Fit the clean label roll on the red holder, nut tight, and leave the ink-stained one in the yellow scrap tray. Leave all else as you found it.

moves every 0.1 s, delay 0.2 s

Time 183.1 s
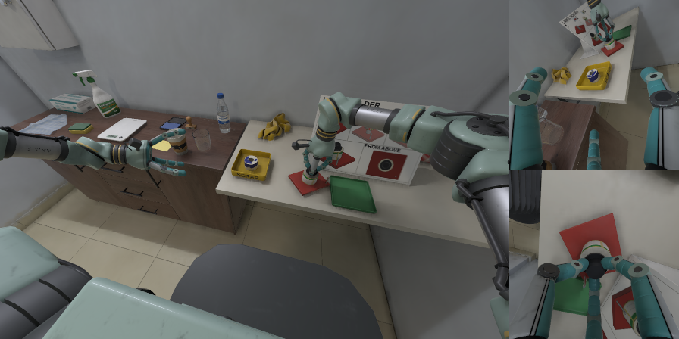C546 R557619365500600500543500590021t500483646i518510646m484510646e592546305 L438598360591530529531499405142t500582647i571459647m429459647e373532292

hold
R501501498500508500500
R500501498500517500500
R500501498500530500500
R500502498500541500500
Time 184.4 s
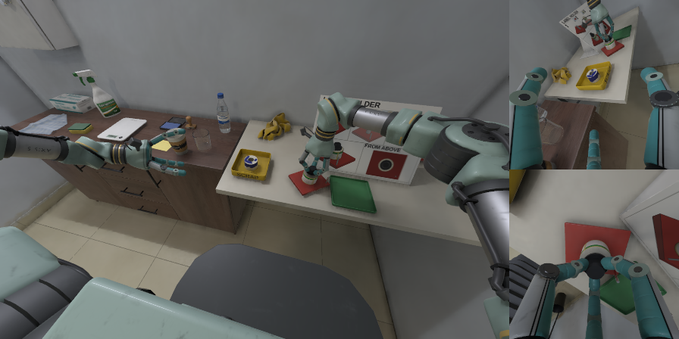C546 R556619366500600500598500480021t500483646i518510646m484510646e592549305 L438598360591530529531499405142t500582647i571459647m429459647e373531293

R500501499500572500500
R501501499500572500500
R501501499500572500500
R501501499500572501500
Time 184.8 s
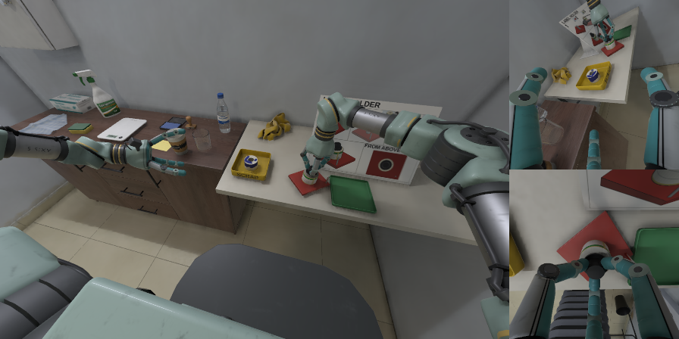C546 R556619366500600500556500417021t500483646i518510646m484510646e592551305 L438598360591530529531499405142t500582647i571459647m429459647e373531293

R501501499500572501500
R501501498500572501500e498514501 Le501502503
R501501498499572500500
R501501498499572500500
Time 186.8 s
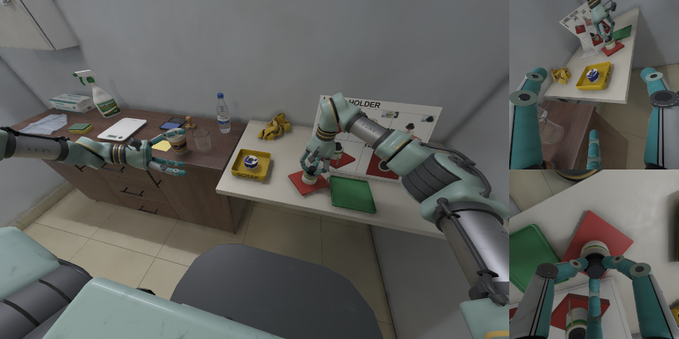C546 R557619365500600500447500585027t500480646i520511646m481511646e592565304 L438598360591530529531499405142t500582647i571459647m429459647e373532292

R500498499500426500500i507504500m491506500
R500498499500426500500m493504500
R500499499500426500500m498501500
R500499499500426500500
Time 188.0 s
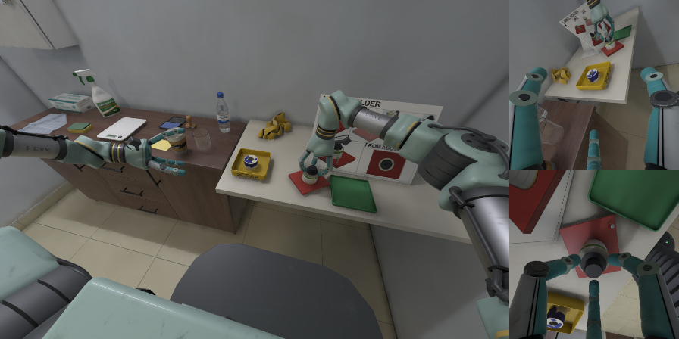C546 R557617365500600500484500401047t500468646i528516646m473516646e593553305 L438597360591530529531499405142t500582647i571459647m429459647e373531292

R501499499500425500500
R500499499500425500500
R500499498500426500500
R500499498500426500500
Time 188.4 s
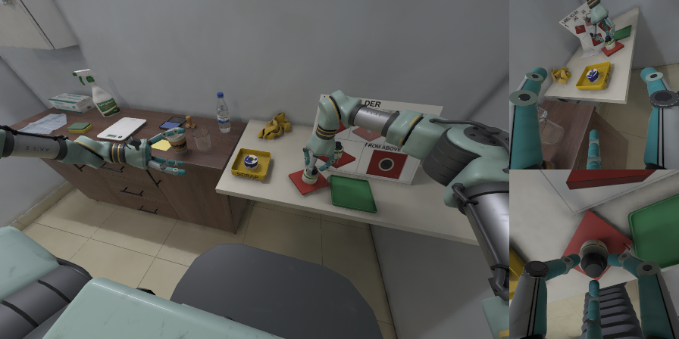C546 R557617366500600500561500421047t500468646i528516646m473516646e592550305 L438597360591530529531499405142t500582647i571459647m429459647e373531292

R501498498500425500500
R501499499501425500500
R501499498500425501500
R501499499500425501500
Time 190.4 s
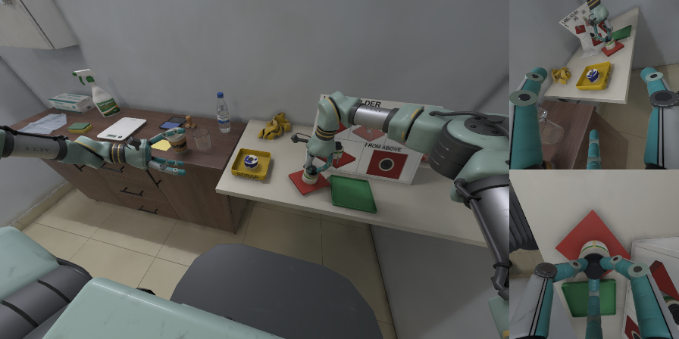C546 R557619366500600500587500549022t500481645i517509645m483510645e592547305 L438598360591530529531499405142t500582647i571459647m429459647e373531292

R501500498500576500500
R501500498500576500500
R501500498500576500500
R501500498500575500500
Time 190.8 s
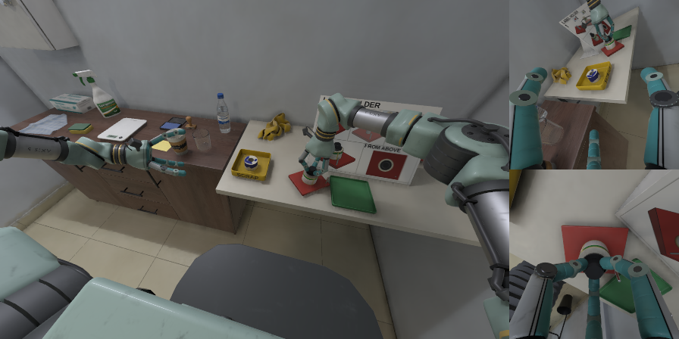C546 R557619366500600500595500470022t500481645i517508645m484509645e592550305 L438598360591530529531499405142t500582647i571459647m429459647e373532292

R500500498500575500500
R500500498500575500500i475490486m522487486
R500500498500576500500
R500500498500576500500
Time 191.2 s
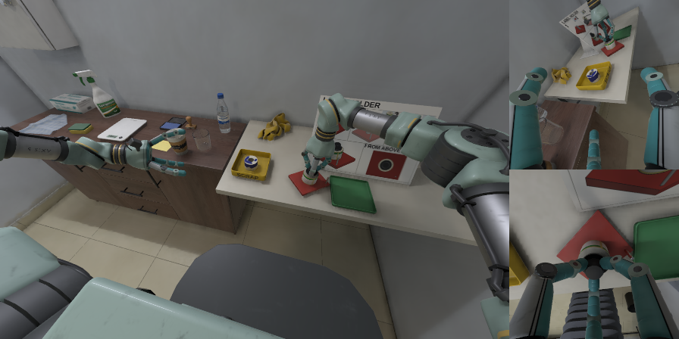C546 R557619366500600500543500410022t500481645i517508645m483509645e593552305 L438598360591530529531499405142t500582647i571459647m429459647e373532292

R500500497500576500500e498514501 Le501501502
R500500498500575501500
R500500498500575501500
R500500498500575501500
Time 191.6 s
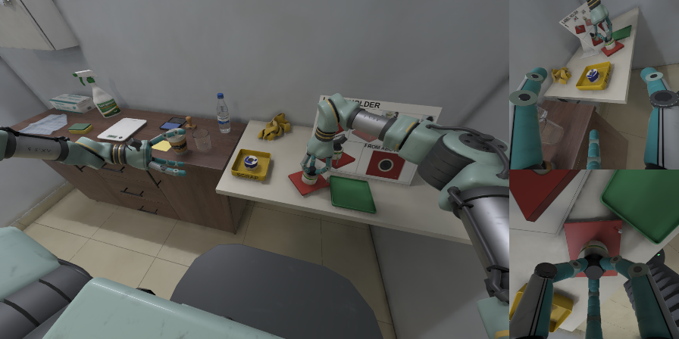C546 R557619366500600500463500407022t500481645i517508645m483509645e593555305 L438598360591530529531499405142t500582647i571459647m429459647e373532292

R500500498500576500500
R500500498499576500500
R500500498500576500500
R500500498500575501500
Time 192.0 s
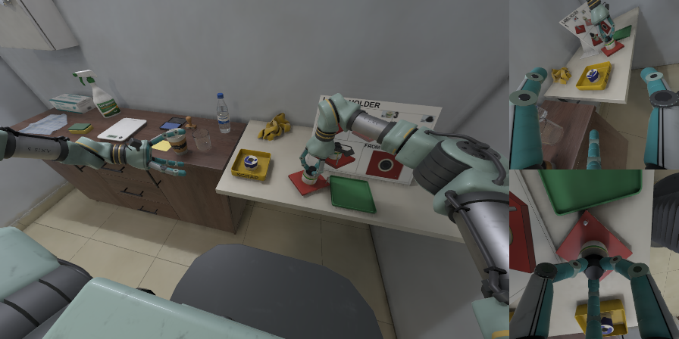C546 R557619366500600500407500464022t500481645i517508645m483509645e593558304 L438598360591530529531499405142t500582647i571459647m429459647e373532292

R500500498500575500500
R500500498500575500500
R500500498500576500500e494517501
R500500498500576500500
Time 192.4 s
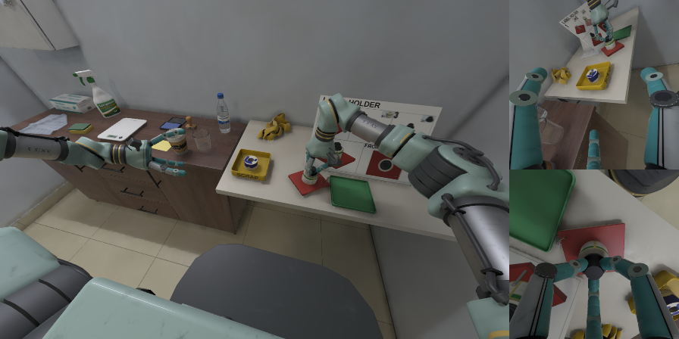C546 R557619366500600500410500544022t500481645i517509645m483509645e593562304 L438598360591530529531499405142t500582647i571459647m429459647e373532292

R501499498500564501500t500508496i487495494m512493494
R501497498500542501500t500499500i500499500m501500500
R501496498500509500500t500498500i501501500m499501500
R501496499500474500500t500497500i502501500m498501500
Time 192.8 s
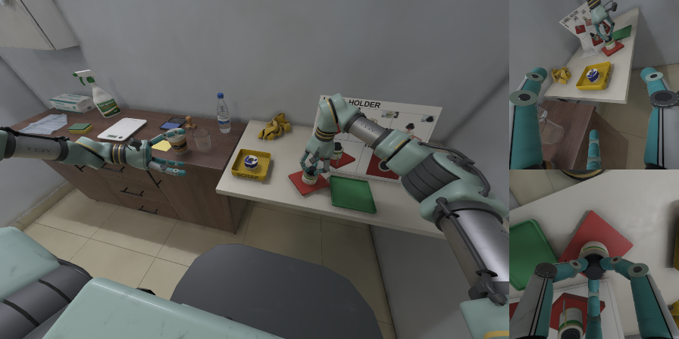C546 R557619365500600500462500592023t500480645i517509646m482510645e592566304 L438598360591530529531499405142t500582647i571459647m429459647e373532292

R500497499500447500500t500497500i502502500m497501500
R500497499501432500500t500492501i508504500m493504500
R500498498501427500500t500492501i508505500m493504500
R501498498500426500500t500493501
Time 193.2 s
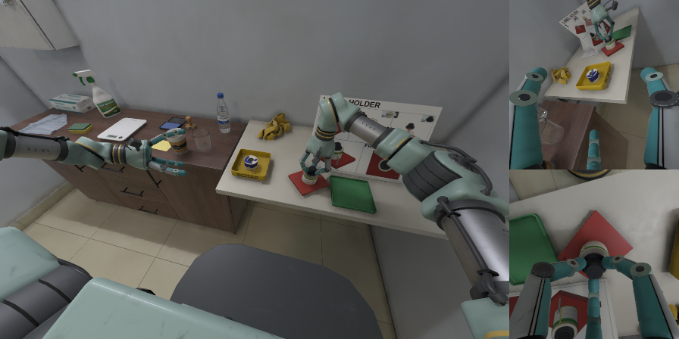C546 R557619366500600500429500570032t500476645i521511646m478512646e592564304 L438598360591530529531499405142t500582647i571459647m429459647e373532292

R501498499500426500500t500496501i503503501m497502501
R501499499500426500500
R501499499500426500500
R501499498500426500500m500501500
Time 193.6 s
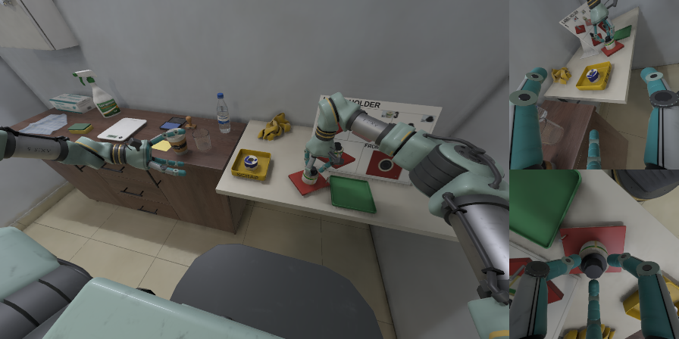C546 R557618366500600500400500497046t500469646i527516646m473515646e593559304 L438598360591530529531499405142t500582647i571459647m429459647e373532292

R501498498500425500500
R501498498500425500500e497493500
R500498499500425500500
R500499499500426501500
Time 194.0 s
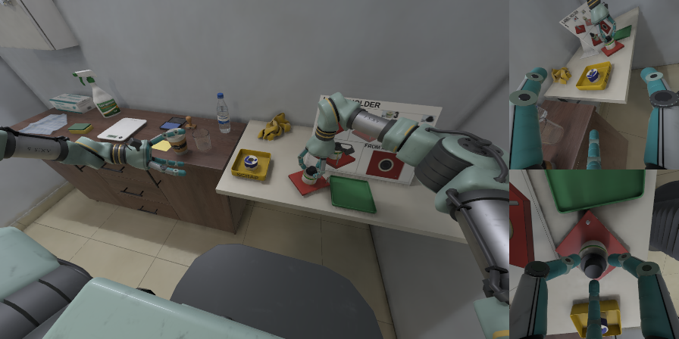C546 R557619365500600500434500425047t500468646i527516647m473516647e593555305 L438598360591530529531499405142t500582647i571459647m429459647e373532292

R501499499500426500500
R501499498500426501500
R501498498501425500500
R500498498501425500500
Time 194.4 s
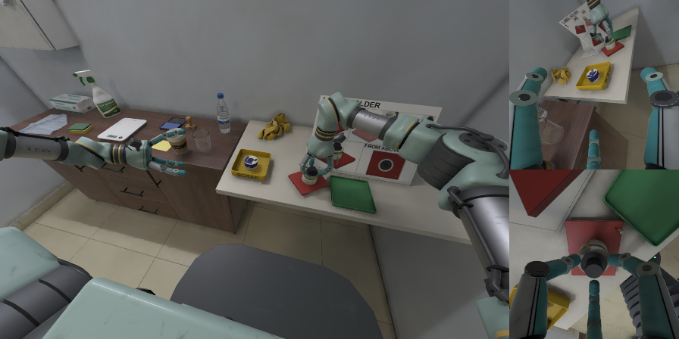C546 R557619366500600500508500400047t500468646i527516647m473516647e592553305 L438598360591530529531499405142t500582647i571459647m429459647e373532292

R501498498501425500500
R501499499500425500500
R501499498500426500500
R500499499500426500500
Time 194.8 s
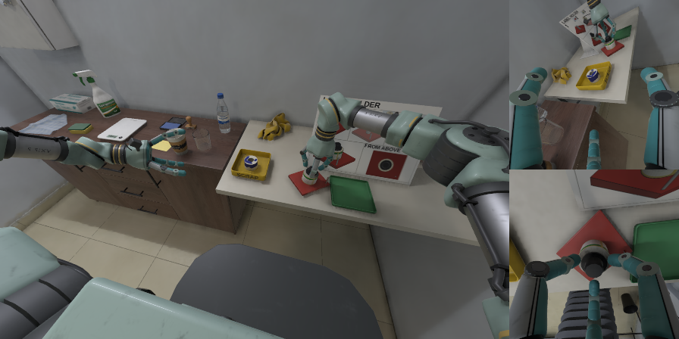C546 R557619365500600500579500438047t500468646i527516647m473516647e592550305 L438598360591530529531499405142t500582647i571459647m429459647e373532292

R500499499500426500500
R500499499500425500500
R501499498500425500500
R501498498500425500500
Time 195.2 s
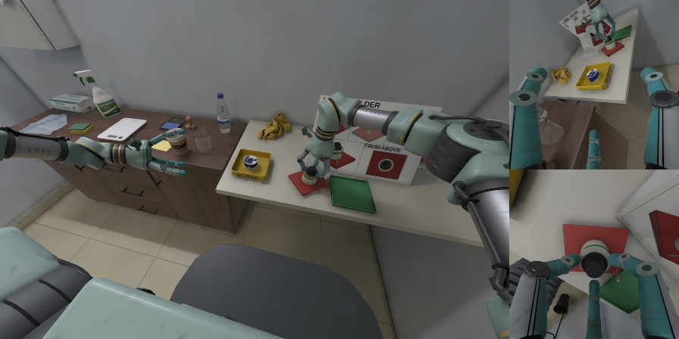C546 R557619366500600500599500514047t500468646i527516647m473516647e592547305 L438598360591530529531499405142t500582647i571459647m429459647e373532292

R501498498500437500500t500508500i493495500m507496500
R501499498500459500500t500512500i489494500m510494500
Rt500512500i489494500m510494500
Rt500502500i496498499m503498499
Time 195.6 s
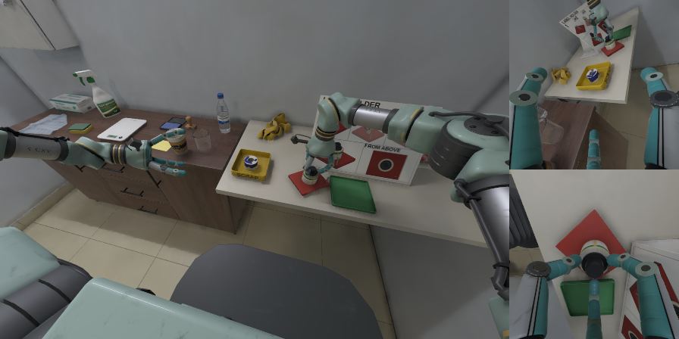C546 R557619365500600500566500576035t500475647i523513647m477513647e591545305 L438598360591530529531499405142t500582647i571459647m429459647e373532292

Rt500508496i489493494m511493494
Rt500515492i480488487m520488488
Rt500520490i474484483m525485484
R500497498t500516492i478487487m521488488
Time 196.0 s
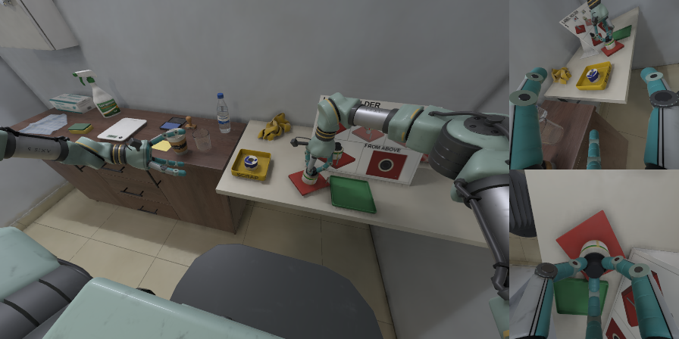C546 R557619365500600500561500579023t500481645i517510646m483510645e591546305 L438598360591530529531499405142t500582647i571459647m429459647e373532292

Rt500512495i483490491m515491492
hold
R500498498500512501500e498507502
R500500498500533501500
R500501498500554500500t500513493i481489489m517489490
R500501498500567500500t500515492i479487487m519488488
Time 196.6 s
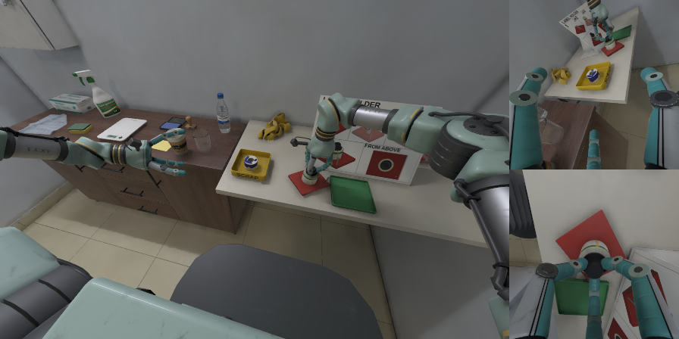C546 R557619365500600500569500572023t500481646i517510646m484510645e591546305 L438598360591530529531499405142t500582647i571459647m429459647e373532292

R500501498500572500500t500517491i476486485m521486486
R501501498500573500500t500515493i479487488m519487489
R501501498500574500500t500517492i477486486m521486487
R501501498500574500500t500518491i475486485m522486486
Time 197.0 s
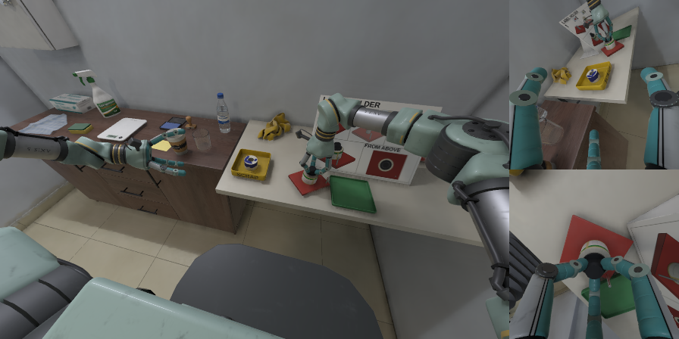C546 R557619366500600500600500506022t500481645i517510645m484510645e592548305 L438598360591530529531499405142t500582647i571459647m429459647e373532292

R501501499500574500500
R501501499500574500500
R501501498500574500500e499513501
R501501498500574500500
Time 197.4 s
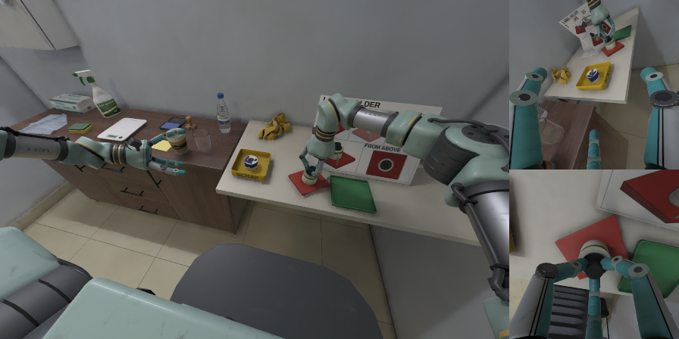C546 R557619366500600500574500432022t500481645i517510645m484510645e592550305 L438598360591530529531499405142t500582647i571459647m429459647e373532292

R501501498500574500500
R501501498500574500500
R501501498500575500500
R501501498500575500500
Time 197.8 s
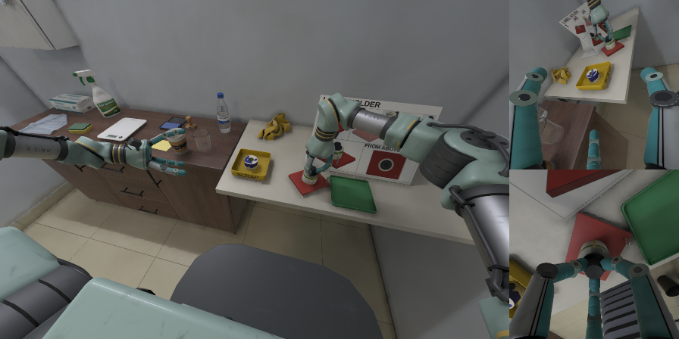C546 R557619366500600500502500400022t500481645i517510645m484510645e593553305 L438598360591530529531499405142t500582647i571459647m429459647e373532292

R501501498500574501500
R501501498500574501500
R501501498500574500500
R501501498499574500500e496516500
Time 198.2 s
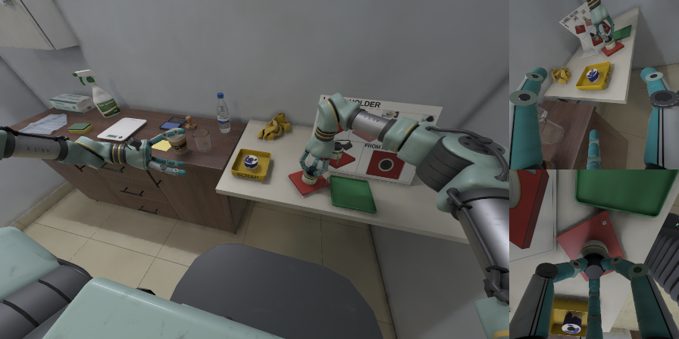C546 R557619366500600501429500430022t500481645i516510645m484510645e593556304 L438598360591530529531499405142t500582647i571459647m429459647e373532292

R501501498499574500500
R501501498500574500500
R501501498500575500500
R501501498500574500500t500519490i477486485m522485486
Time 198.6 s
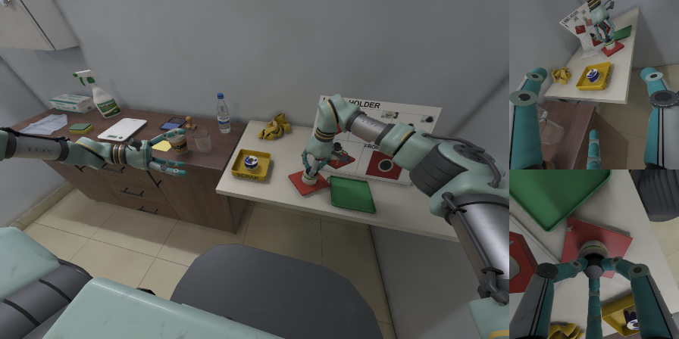C546 R557620366500600500400500503022t500481645i516510645m484510645e593561304 L438599360591530529530499405142t500582647i571459647m429459647e373532292

R501501498500574501500
R501501498500574500500
R501500498500563500500t500510496i488492494m512492494
R501497498500542500500t500499500i499500500m501500500
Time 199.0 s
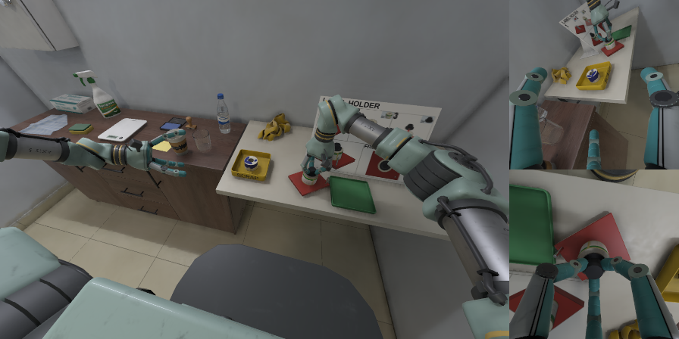C546 R557620366500600500433500574022t500481645i516510645m484510645e592565304 L438599360591530529531499405142t500582647i571459647m429459647e373532292

R501496498500509500500t500498500i501501500m499501500
R501497498500474500500t500497500i502501500m498501500
R500497498500447500500t500497500i502502500m497501500
R501498498500432500500t500492500i508504500m493504500
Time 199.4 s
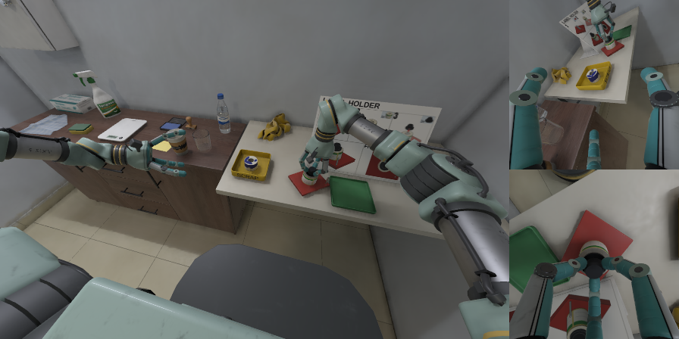C546 R557620366500600500454500589027t500478646i518512646m481511646e592566304 L438599360591530529531499405142t500582647i571459647m429459647e373532292

R501498498500427500500t500492500i509504500m492504500
R501498498500426500500t500493500
R501498499500426500500t500496501m496502501
R501499499500425500500
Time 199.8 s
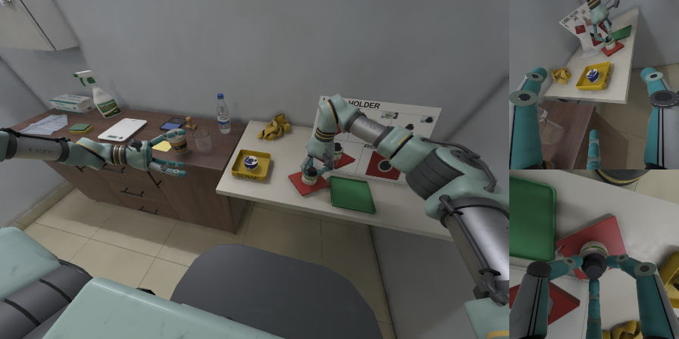C546 R557620365500600500406500533044t500470646i526516646m474515646e593561304 L438599360591530529531499405142t500582647i571459647m429459647e373532292

R501498499500425500500e497491502
R500499498500425500500
R500498498500425501500
R501498498500425501500
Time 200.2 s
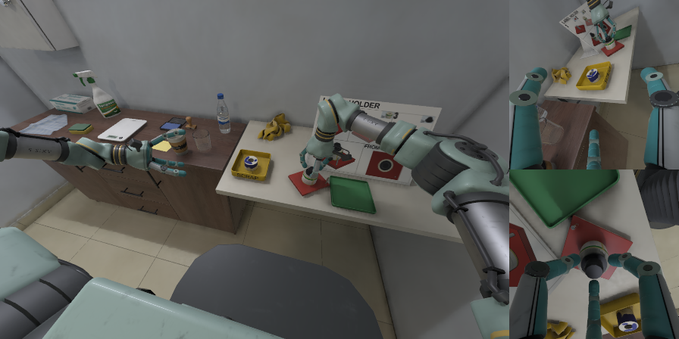C546 R557619366500600500411500454048t500468647i528516646m472516647e593557305 L438598360591530529531499405142t500582647i571459647m429459647e373532292

R501498499500425501500
R501499499501425500500
R501499499501426500500
R500498499501426500500
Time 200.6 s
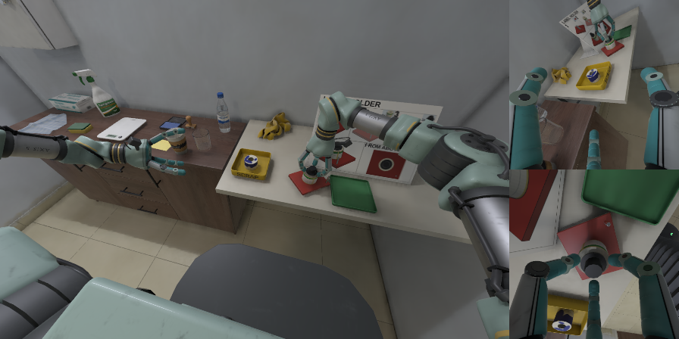C546 R557618366500600500473499404048t500468647i528516646m472516647e593553305 L438597360591530529531499405142t500582647i571459647m429459647e373531292

R500499498500425500500
R500498498500425500500
R501499498500425500500
R501499498500425500500
